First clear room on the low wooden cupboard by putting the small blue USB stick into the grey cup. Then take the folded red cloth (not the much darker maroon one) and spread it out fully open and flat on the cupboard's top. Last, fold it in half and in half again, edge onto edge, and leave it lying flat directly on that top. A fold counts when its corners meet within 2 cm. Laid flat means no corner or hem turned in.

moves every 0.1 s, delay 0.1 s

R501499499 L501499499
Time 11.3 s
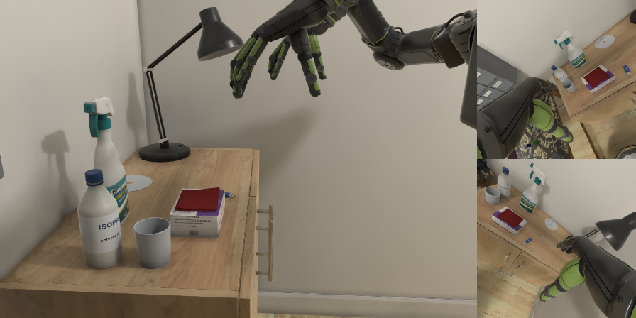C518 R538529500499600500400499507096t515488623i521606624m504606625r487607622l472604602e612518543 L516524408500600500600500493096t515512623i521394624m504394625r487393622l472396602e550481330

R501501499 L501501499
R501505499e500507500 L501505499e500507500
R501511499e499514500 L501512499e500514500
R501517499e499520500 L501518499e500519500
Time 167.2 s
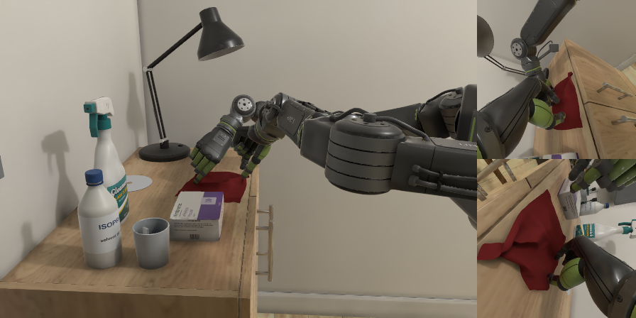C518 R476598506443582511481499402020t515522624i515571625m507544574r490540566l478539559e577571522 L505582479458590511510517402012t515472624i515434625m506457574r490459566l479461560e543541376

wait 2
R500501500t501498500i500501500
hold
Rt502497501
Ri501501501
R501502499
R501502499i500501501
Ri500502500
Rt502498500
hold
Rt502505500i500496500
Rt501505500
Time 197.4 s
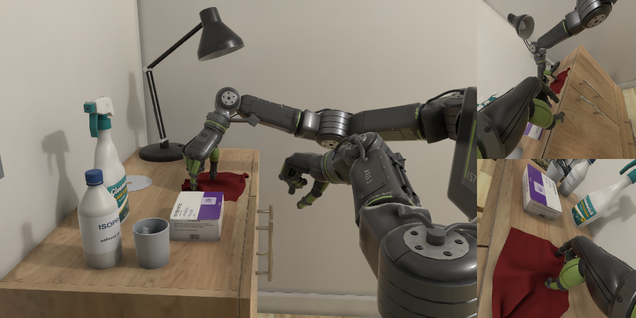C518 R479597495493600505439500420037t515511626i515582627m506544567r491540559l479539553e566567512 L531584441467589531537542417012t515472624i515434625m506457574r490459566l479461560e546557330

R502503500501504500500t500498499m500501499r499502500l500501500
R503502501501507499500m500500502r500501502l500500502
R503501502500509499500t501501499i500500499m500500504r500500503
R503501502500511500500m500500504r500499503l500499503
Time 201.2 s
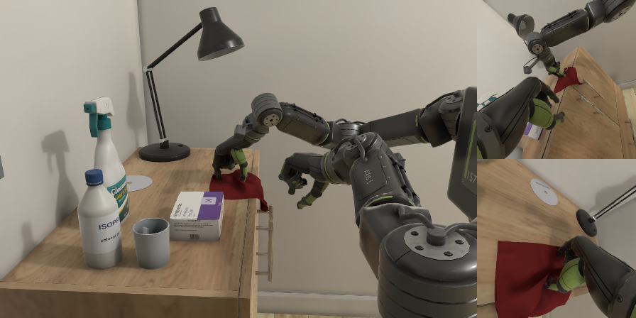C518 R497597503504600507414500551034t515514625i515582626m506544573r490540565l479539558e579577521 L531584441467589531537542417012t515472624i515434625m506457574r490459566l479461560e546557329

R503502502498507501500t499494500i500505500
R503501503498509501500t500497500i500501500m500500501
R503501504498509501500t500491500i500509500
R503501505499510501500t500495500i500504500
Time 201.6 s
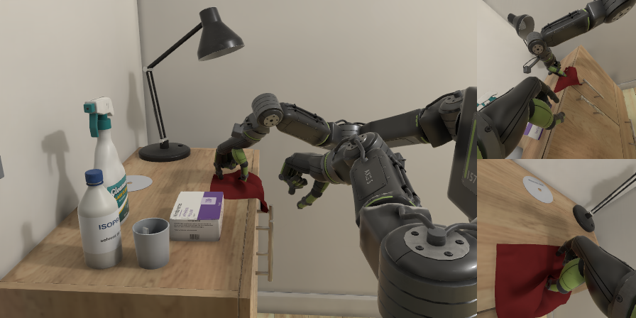C518 R497597504503600504419500559038t515511625i515584626m506544574r490540566l479539559e579578521 L531584441467589531537542417012t515472624i515434625m506457574r490459566l479461560e546557329

R504501505499510501500t500489499i500511499
R504501504498510501500i500507499
R504501503498510501500t500489499i500510499
R504500503499510502500i500505500
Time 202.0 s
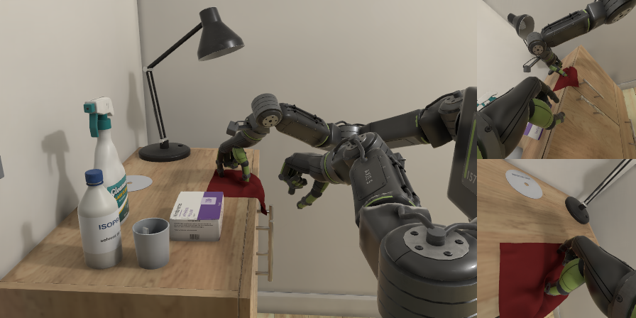C518 R498598506501600501429500570052t515501624i515593625m506544574r490540566l479539559e579579520 L531584441467589531537542417012t515472624i515434625m506457574r490459566l479461560e546557329

R505500504499510502500t500497500i500507499
R505501504499510502500
R505501503499509501500t500498500i500505499
R505501503499509501500t500499501i500501501
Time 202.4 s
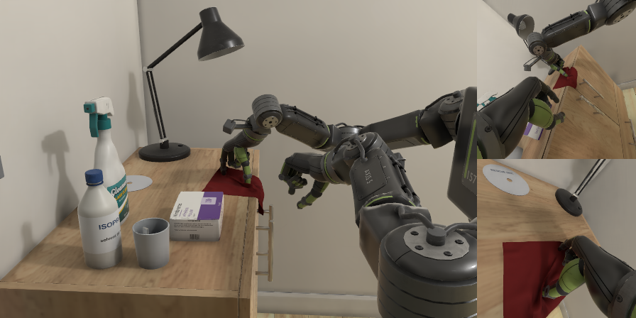C518 R500598508498600499440499580063t515495624i515601624m506544574r490540566l479539559e579580520 L531584441467589531537542417012t515472624i515434625m506457574r490459566l479461560e546557329

R504501503499509502500i500497501
R504501502499507502500i500495501
R504501501500504501500t499502500i500496501
R502502500t499507501i500493502m500500499r500500499l500500499
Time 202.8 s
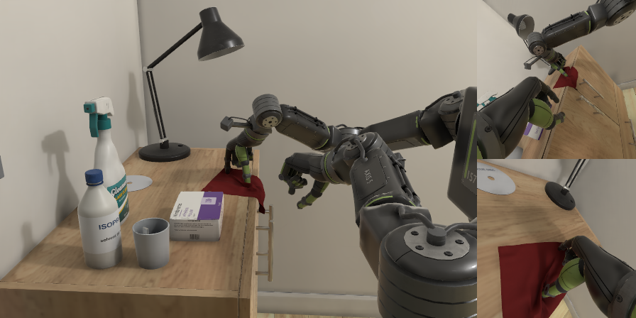C518 R501598509496600497451500587063t516493624i515600625m506544574r490540566l479539559e579581519 L531584441467589531537542417012t515472624i515434625m506457574r490459566l479461560e546557329

Rt499512501i500489502m500500497r500500497l501500497
Rt500510502i500491502
Rt500507501i500494501m500500497r500500497
Rt500502500i500499500m500500497r500500497l500500498
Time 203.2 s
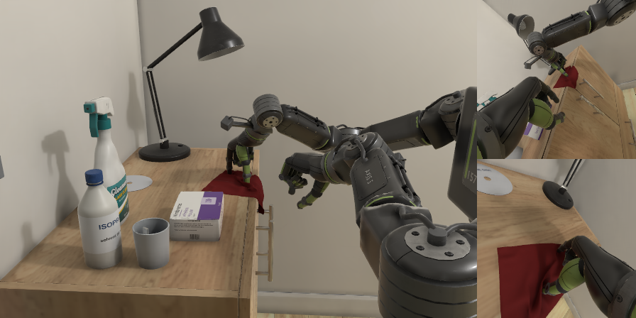C518 R501598509495600498452500588054t515500625i515593627m506544572r490540563l479539557e579581519 L531584440467589531537542417012t515472624i515434625m506457574r490459566l479461560e546557329

R501503499500500500500m500500497l500500498
Rt500501500m500500497r500501498
Ri500501500l500501499
Rt500499500m500500501r500501500l500501500
Rl500500501
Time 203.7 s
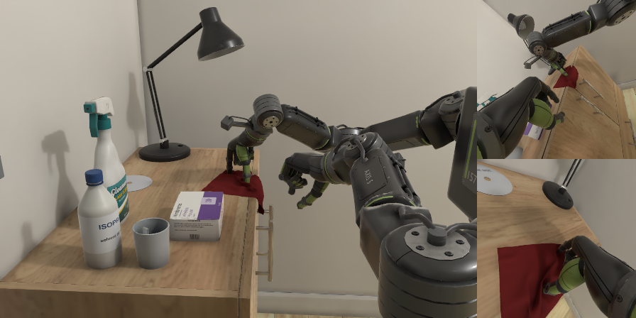C518 R501598509495600497452500588054t515500625i515594626m506544567r490541560l479540554e579581519 L531584440467589531537542417012t515472624i515434625m506457574r490459566l479461560e546557329

R502503500500502501500t500498500i500502500m500500503r500500502
R503503501500505502500t500496499i500504499m500500504r500498503l500499504
R504503501500507502500t500495499i500504499m500500505r500498504l500499504
R505502500500508502500t500495499i500504499
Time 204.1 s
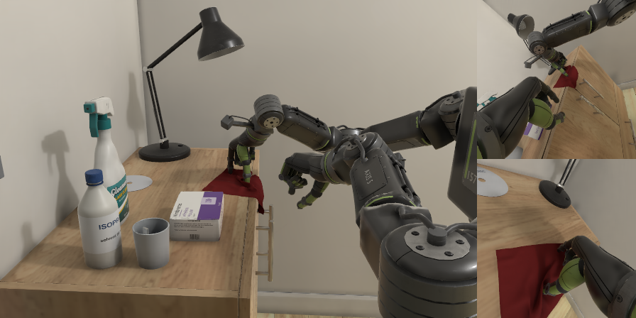C518 R502598510493600497457499590057t515498625i515597626m506544571r491540563l478539557e579581519 L531584441467589531537542417012t515472624i515434625m506457574r490459566l479461560e546557329

R505502499500509503500t500495500
R505502499501509503500t500496500i500502500r500501501
R505502500501509502500
R505502500500509502500t500498500r500501501
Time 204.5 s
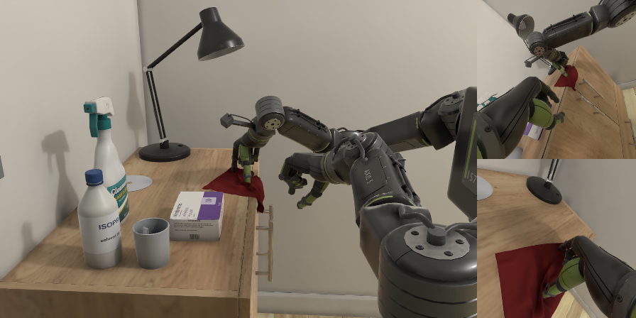C518 R504598510488599498469499595065t515493624i515601625m506544574r491540565l478539559e579583518 L531584441467589531537542417012t515472624i515434625m506457574r490459566l479461560e546557329

R505503499500509502500t500501500i500498500
R505502499501509502500t500506502i500494502m500500499r499500500
R505501500501509502500t500513503i500489503m500500497r499500497l501501498
R505502500500509502500t500514503i500489502r500500498
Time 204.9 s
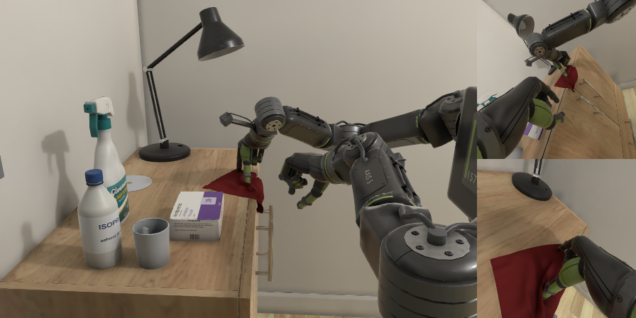C518 R505598510485599498482499598063t515492624i515597626m506544574r490540565l478539559e579579521 L531584441467589531537542417012t515472624i515434625m506457574r490459566l479461560e546557329

R505503500500509502500t500509502i500495501m500500499l501500499
R506503500501509502500t500499500i500507499m500500502r500500502l500499502
R506503500501509502500t500503500i500504499m500499500r500501500l500499500
R505502500501509502500t500508501i500497500m500500497r500500497l500500497
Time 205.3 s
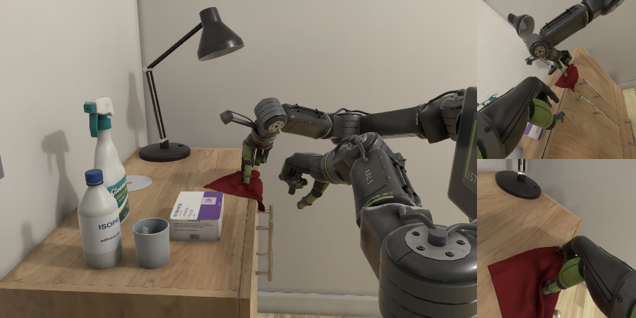C518 R507597510480598500496499600055t516498626i515592628m506544573r490540565l479539559e579571525 L531584440467589531537542417012t515472624i515434625m506457574r490459566l479461560e546557329

R504502499501507502500r500500497l501501497
R504502500501505502500m500500497r500500497l501501497
R503502500t500504500i500504499m500500497r500500497l501501498
Rt499502500i499506499m500500497l500500498
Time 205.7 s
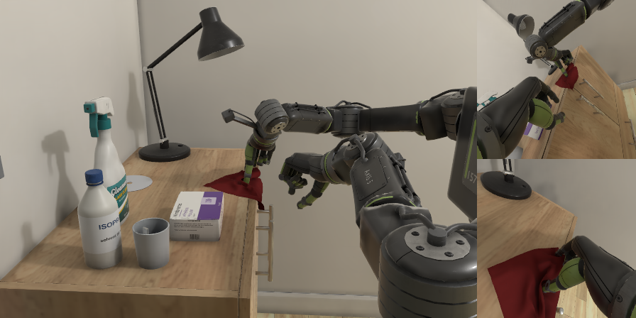C518 R508597510477597503505499600047t516501626i516583629m506543569r490541561l479540555e579565526 L531584440467589531537542417012t515472624i515434625m506457574r490459566l479461560e546557329

Rt499501500i499507499m500500497r500501497l500500498
Rt499500500i499508499m500500497l500501498
Rt499498500i500509499m500501498e499489502
Rm500501500r499501500l500501500
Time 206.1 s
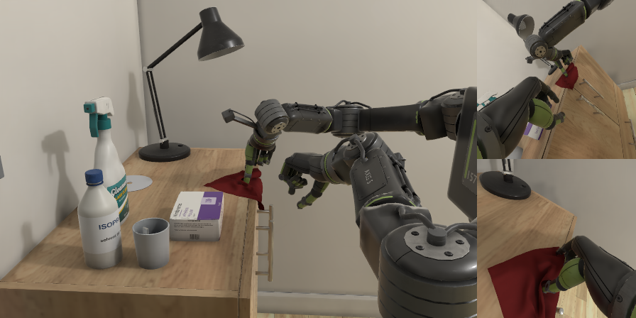C518 R508597510477597503505499600051t516501626i515589628m506544565r490541558l479541552e579565527 L531584441467589531537542417012t515472624i515434625m506457574r490459566l479461560e546557329

Rt499498500i500504499l500500501
Rt499501500i500501500
Rt499503500i500498500
R499502499t499502500i500499500
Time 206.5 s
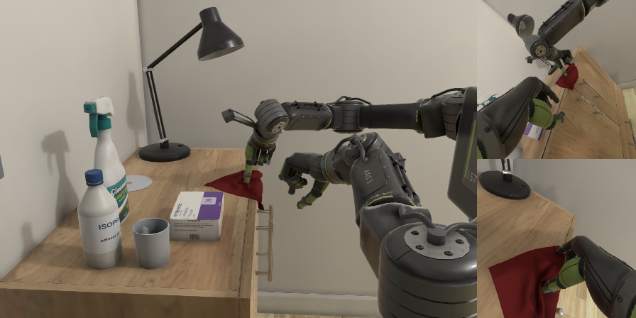C518 R508597511477597502505499600053t516500626i515592628m506545565r490542558l478541553e579562527 L531584441467589531537542417012t515472624i515434625m506457574r490459566l479461560e546557329

R497501501t499498499i500504499m500499503r500500502l500500502
R494501502501498499500t499492499i499510498m500499507r500499505l501499504
R491501502501496499500t500491498i500511497m500499508r500499503l500499503
R489500502501495499500t501492498m500500506r500500502
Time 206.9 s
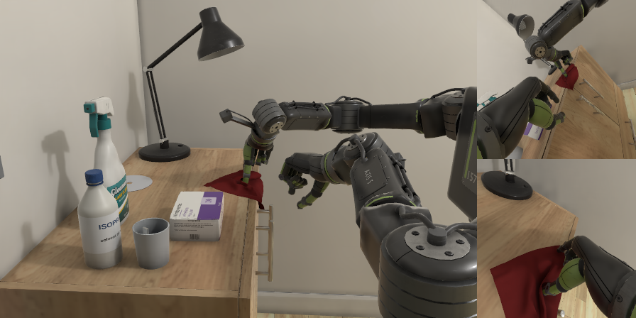C518 R506598511478598502503499600060t514496625i515598626m506543570r490541562l479540556e579562527 L531584441467589531537542417012t515472624i515434625m506457574r490459566l479461560e546557329

R488500501501494498500t501495499i500504499r500500502l500500502
R488500500500493498500t501497499
R488500499500493498500r500500502
R487499498501493499500r500500502l501500501
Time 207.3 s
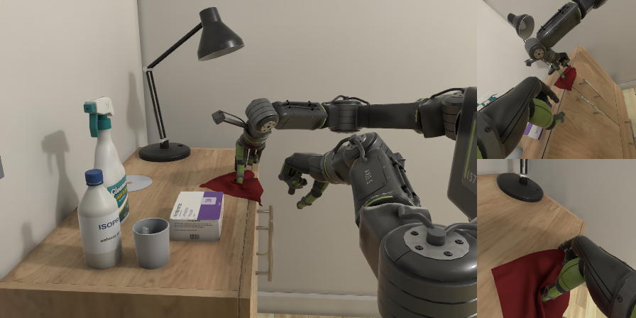C518 R501598512481598500494499600071t515488623i515604624m506544574r490541564l478540558e577561526 L531584441467589531537542417012t515472624i515434625m506457574r490459566l479461560e546557329

R487499497501492499500t501501500
R487499496501492498500t501502501r500499501
R487499496501492498500t501503501r500499501l500499501
R487499496501492499500
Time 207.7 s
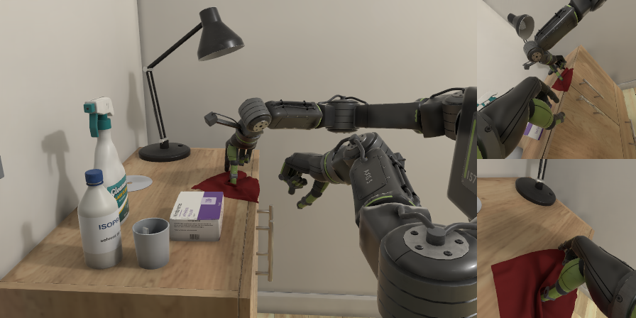C518 R495598511484599498482499598071t515488623i515603624m506544574r490541566l479540559e574561524 L531584441467589531537542417012t515472624i515434625m506457574r490459566l479461560e546557329

R487500496501492499500t500504500
R486500496501491498500
R487499497501491498500t501504500
R487499496501491498500t501504501
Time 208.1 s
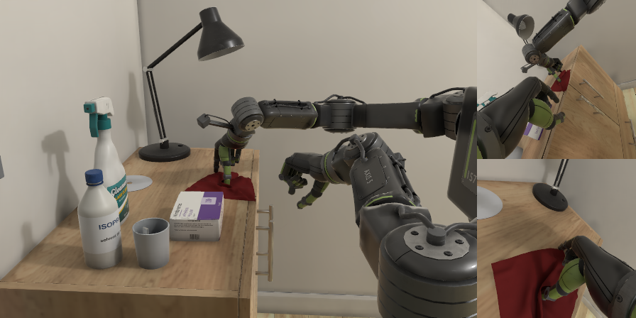C518 R489598509488599497469499595068t515491623i515603624m506544574r490540566l478539560e572560521 L531584441467589531537542417012t515472624i515434625m506457574r490459566l479461560e546557329

R487499496501491498500t501504501
R487499495501491498500
R487499495502491499500t501503501
R487500495502491499500
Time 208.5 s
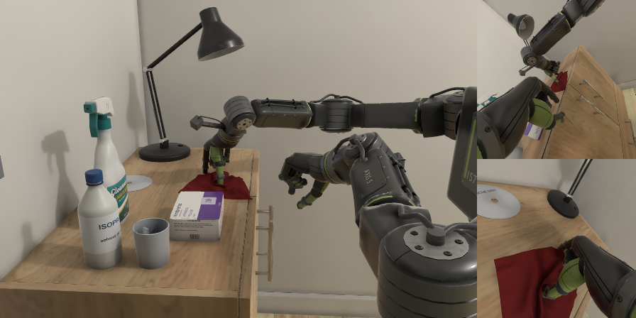C518 R483598507492600497456499590064t515494624i515603624m506544574r490540566l478539560e569559518 L531584441467589531537542417012t515472624i515434625m506457574r490459566l479461560e546557329

R487500495501491498500
R489500495501492499500t501501500
R492500496502494499500
R495500497501496500500
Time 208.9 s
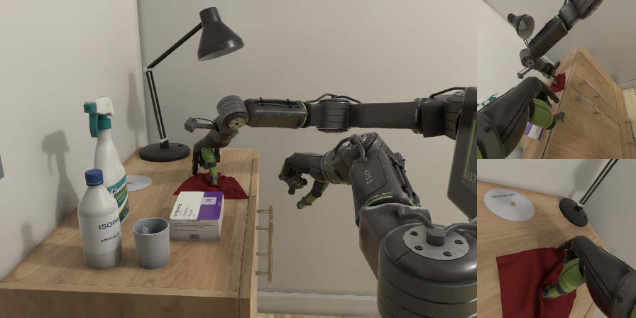C518 R478598506495600497445499584065t515494624i515603624m506544574r490540566l478539560e566558515 L531584441467589531537542417012t515472624i515434625m506457574r490459566l479461560e546557329

R498500499501498500500t502501500
hold
hold
hold
Rt501501501
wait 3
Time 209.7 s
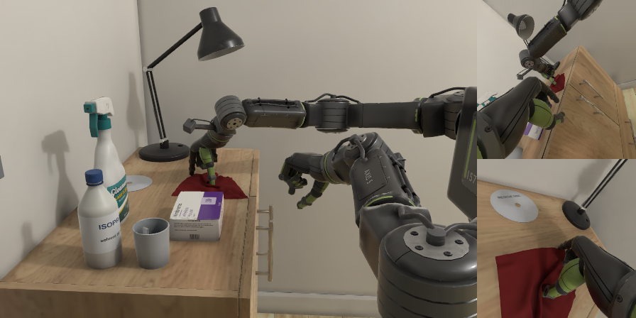C518 R477598505495600498443499582064t516494624i515603624m506544574r490540566l478539560e565558514 L531584441467589531537542417012t515472624i515434625m506457574r490459566l479461560e546557329

R502489499
R503479499500499501500t500501500
R504479500500490501500t499498500
R506486500500481500500t498505501i500495501
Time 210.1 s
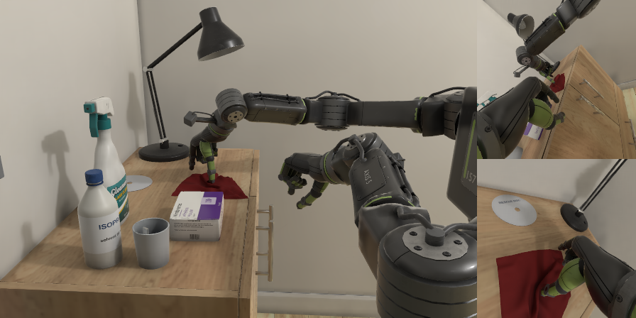C518 R477593505495600498440499580063t517495624i515603624m506544574r490540566l478539560e565556515 L531584441468589531537542417012t515472624i515434625m506457574r490459566l479461560e546557329

R506491500500475500500t499513500i500488501
R505494500500472500500t499512500i500487501
R505495499500472500500t500508499i500489499
R505494499499472500500t500501500i500498500e515498514
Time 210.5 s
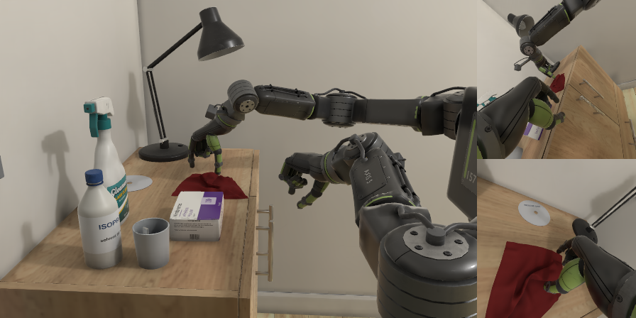C518 R479590506497600497415499552046t515506625i515590626m506544574r490540566l478539560e572556522 L531584441467589531537542417012t515472624i515434625m506457574r490459566l479461560e546557329

R506495499499471500500t501513500i501488500m500500498r500500498l501501498e515498513
R506495500500471500500t500504500i500495500m500500499r500500499l501500500e512498510
R506495500500471500500t501513499i501486499m500500498r500500498l500500499
R506494500500472500500t499495500i499503500m500500501r500500501l500500501
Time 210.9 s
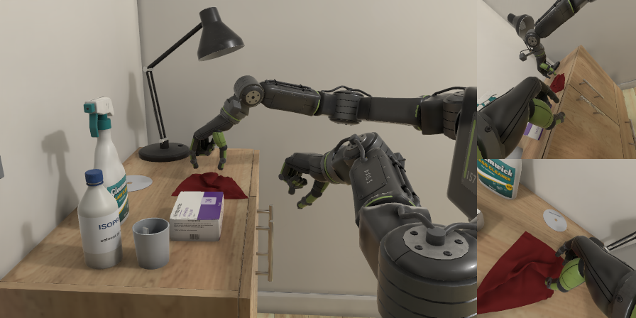C518 R482588506499600496401499511033t516514625i515581626m506544573r490540565l479539559e578555528 L531584441467589531537542417012t515472624i515434625m506457574r490459566l479461560e546557329

R506495499500472500500
R506496500500473500500
R504497500500483500500
R502498499500494500500
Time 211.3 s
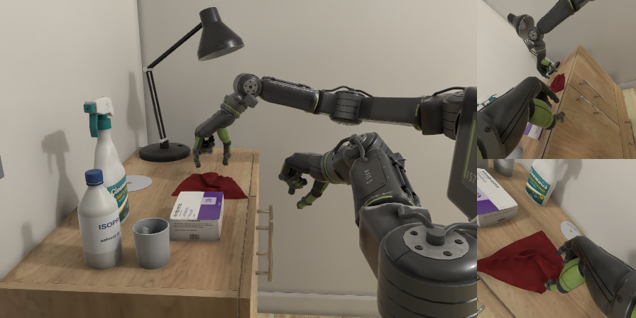C518 R484587506501600495404499472039t515510625i515583626m506544574r490540566l479539559e579556528 L531584441467589531537542417012t515472624i515434625m506457574r490459566l479461560e546557329

hold
hold
R500503501500506500500t500499500i500502500
R500507504501512500500
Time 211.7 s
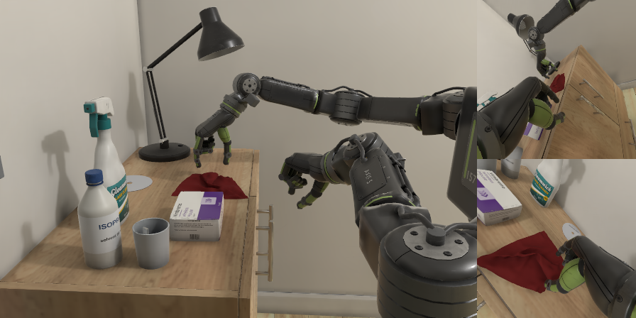C518 R484587506501600495404499471039t515509625i515584626m506544574r490540566l479539559e579556528 L531584441467589531537542417012t515472624i515434625m506457574r490459566l479461560e546557329

R501509506501514500500
R501508505501514501500
R501509504501512500500
R500512503501510500500
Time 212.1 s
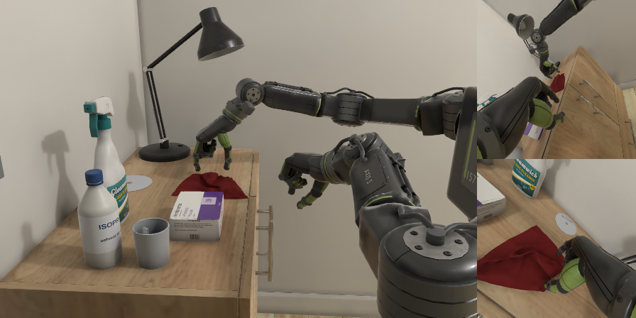C518 R484591508500600496400499491041t515509625i515585626m506544574r490540566l479539559e581557530 L531584441467589531537542417012t515472624i515434625m506457574r490459566l479461560e546557329

R500513501500506500500
R501513500
R501508500
hold
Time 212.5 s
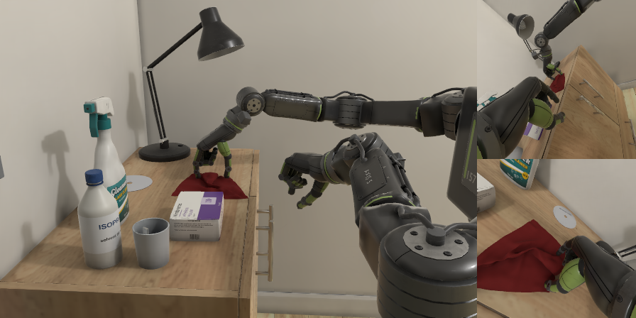C518 R484597509500600496400500498041t515509625i515585626m506544574r490540566l479539559e581559530 L531584441467589531537542417012t515472624i515434625m506457574r490459566l479461560e546557329

Rt501506500i501494500m500500499r500500499l500500499
Rt501512499i501489499m500500497r500500497l500500497
Rt501515499i501486499l501500497
Rt500509499i500492499
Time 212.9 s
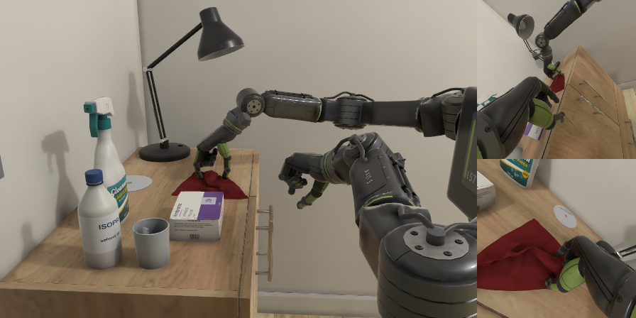C518 R484597509500600496400500498029t515516624i515577625m506544572r490540564l478539558e581560530 L531584441467589531537542417012t515472624i515434625m506457574r490459566l479461560e546557329

Rt500499500i500501500r500500501l501500500
Rt499488501i499511501m500500502r500500502l500500502
R501498499t500485501i500514501m500500503
Ri500511500m500500503r500500502l500500502
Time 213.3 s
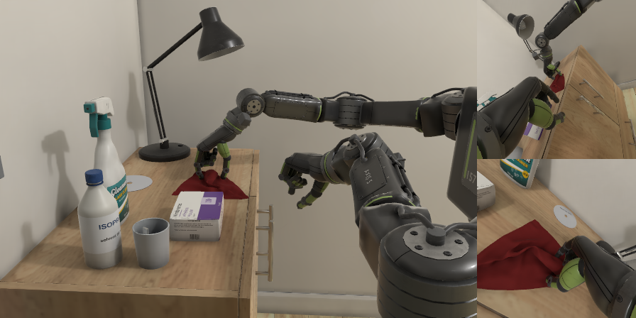C518 R484597509500600496400500498032t515515625i515579626m506543572r490540565l479539558e581560530 L531584441467589531537542417012t515472624i515434625m506457574r490459566l479461560e546557329

Rt500494500
hold
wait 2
R501500499
hold
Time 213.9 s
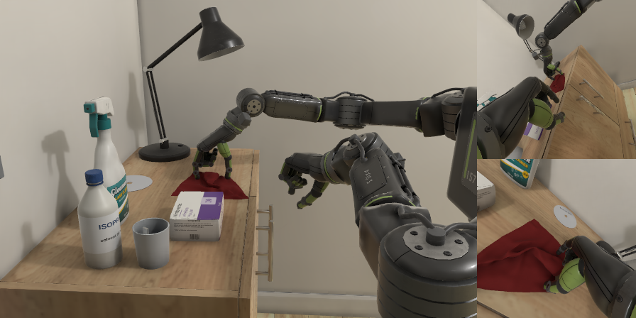C518 R484597509500600496400500498044t515506625i515587625m506543574r490540566l479539559e582560530 L531584441467589531537542417012t515472624i515434625m506457574r490459566l479461560e546557329

hold
Rt500498499i500501500
R501500499
R501501499
hold
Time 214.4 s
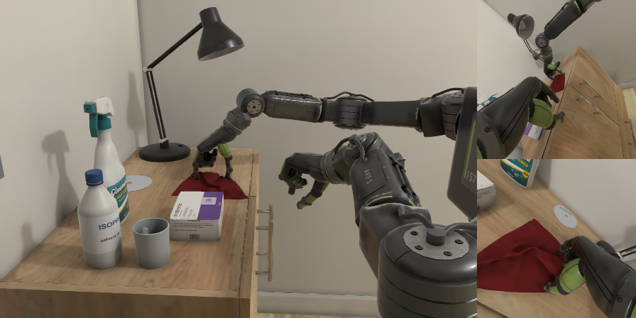C518 R484598509500600496400499498046t515505624i515588625m506543574r490540566l479539559e582560530 L531584441467589531537542417012t515472624i515434625m506457574r490459566l479461560e546557329

Ri500501500
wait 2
Rt500496500i500505500
R500501500t500495501i500506500
R500501500501499500500t500492501i500508500
Ri500506500
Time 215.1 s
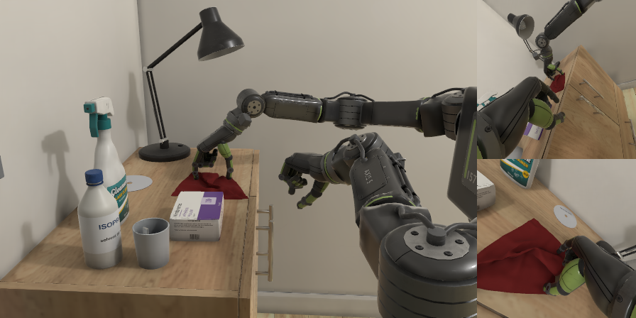C518 R484598509499600496400499498051t515502624i515592625m506543574r490540566l479539559e582560530 L531584441467589531537542417012t515472624i515434625m506457574r490459566l479461560e546557329

Rt500492499i500504500
R501501500i500501500
R501501500500499501500t500492498i500503500
R501501500i500503500
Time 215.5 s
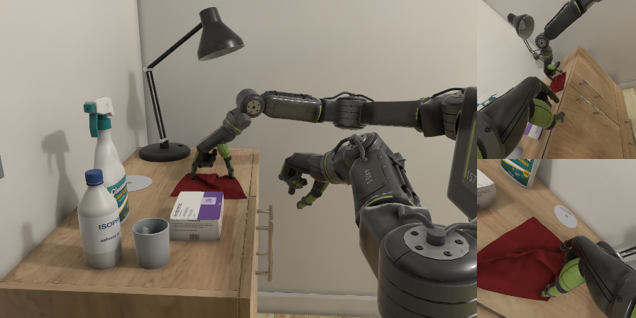C518 R483598509499600497400499497063t515493624i515598625m506543574r490540566l479539559e581560530 L531584441467589531537542417012t515472624i515434625m506457574r490459566l479461560e546557329

R501501500t499494498i500506499
R501501500t500496498
R501501500t500495498i500506498
R501501500500499500500t500497499
